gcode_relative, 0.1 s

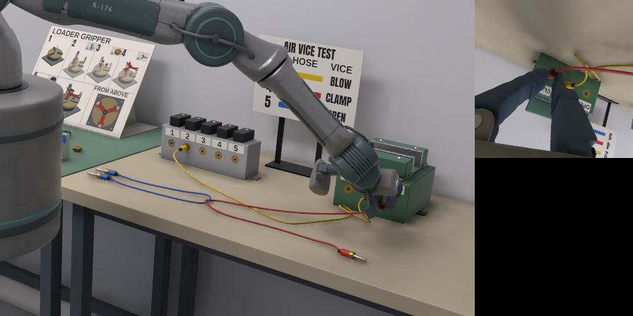R 769 -440 62, 82 10 -56, -21 97 -14, 12. Camera -696 -1135 607, 76 58 -29, 62 -78 9

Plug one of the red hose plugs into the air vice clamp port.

G91 G1 X6.1 Y0.7 Z0.3 A0.0 B0.0 C0.0 S8.1
